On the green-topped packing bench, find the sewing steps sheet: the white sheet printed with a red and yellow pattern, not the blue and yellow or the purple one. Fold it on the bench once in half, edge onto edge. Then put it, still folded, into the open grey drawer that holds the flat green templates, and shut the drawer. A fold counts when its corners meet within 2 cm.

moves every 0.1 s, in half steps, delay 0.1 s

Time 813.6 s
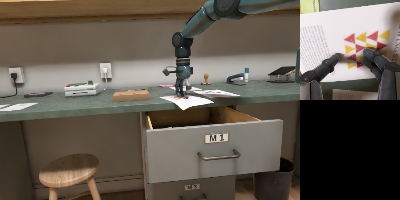C510 R530534450500600500468500595038t500475622i510528623m490527623e563458406

R500506497
R501506496500498500500
hold
Ri500499500
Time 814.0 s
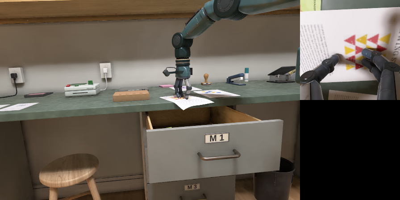C510 R530535450500600501463499593036t500475622i510525623m490525623e563459406

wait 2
R503504492500504500500i500499500
R506504486500510500500
R506504480497516500500
R507504476497520500500
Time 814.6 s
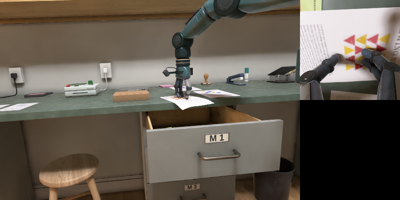C510 R530535448500600501468499595036t500475622i510525623m490525623e563456405

R510504473500522500500i500499500
R509504472500522500500
R507504473500522500500
R507504473499520499500i500498500
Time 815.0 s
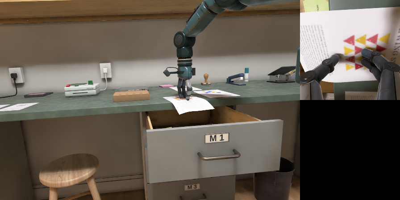C510 R531535444500600501481499598036t500475622i510525623m490525623e562452403

R509504477497512500500m500499500
R510504482
R507504487
hold
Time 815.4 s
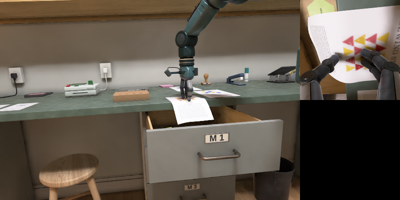C510 R532535439500600501490499600035t500475622i510524623m490524623e562447400

Ri500500499
hold
hold
Ri500501501m500501500
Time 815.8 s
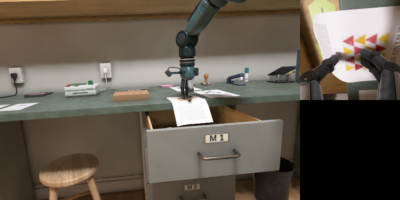C510 R532535439500600500490499600035t500475622i510524622m490524623e562447400

Ri500501501
hold
hold
hold
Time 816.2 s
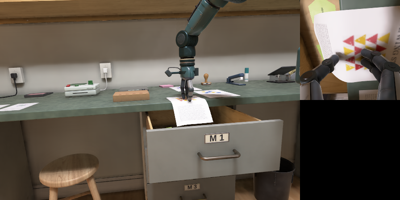C510 R532535439500600500490500600036t500475622i510524623m490524623e562447400

hold
Ri500501501
Rm500501501
hold
R501506496508502500500
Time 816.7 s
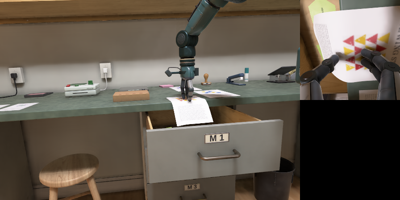C510 R532535439500600500491500600036t500475622i510524623m490525623e562447400

R503508494516502501500
R503510494524502502500
R504512493533502502500
R504512493535502502500i500502500e480482455
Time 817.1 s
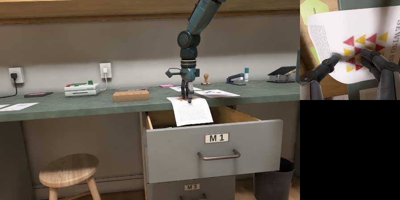C510 R533536438499599515492485598036t500475622i510524623m490525623e561444397

R503512494535502502500e478494449
R501512493534502503500e480506441
R500512492534500503500e485520431
R499512493537500503500i500499500e490540422
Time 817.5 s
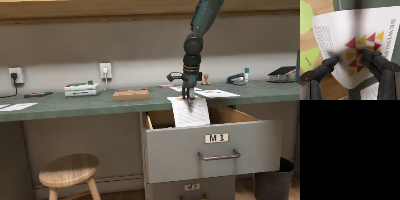C510 R533538438497591541494459591037t500474622i510526623m490526623e557443386

R500512494537500503500m500499500
R504512496537500503500
R507512499535502502500
R507510499530502502500m500498499e503530466
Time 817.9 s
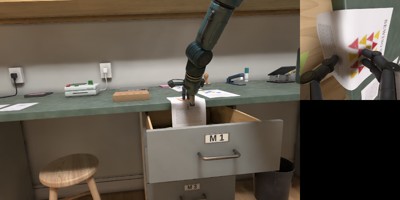C510 R532540437495577563494437577037t500474622i510526623m490526624e557454369

R503508500521500502500e490502496
R497506503513498501500e492492500
hold
Ri500499500m500499500
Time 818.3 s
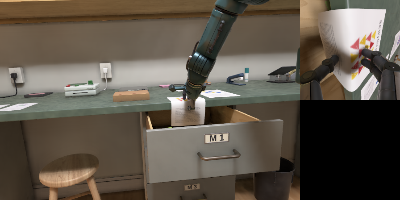C510 R532540437495568573495427568037t500474622i510525623m490525623e557459366

R503502500
hold
hold
Rm500499501
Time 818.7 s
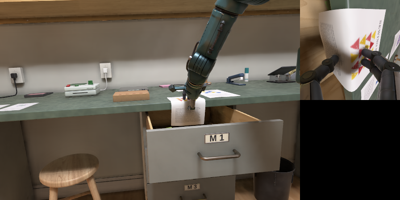C510 R532540437495568573495427568036t500474622i510525623m490525623e557459366

R501504501i500498500
hold
hold
hold
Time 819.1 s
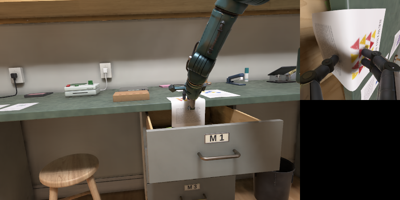C510 R532540437495568573495426568037t500474622i510525623m490525624e557459366

Rm500498500
Rt500504501i500494500m500494500
hold
Rt500505500
Rt500501499i500493499m500493499
R503504503m500496499
Rt500503499i500497499e497486506
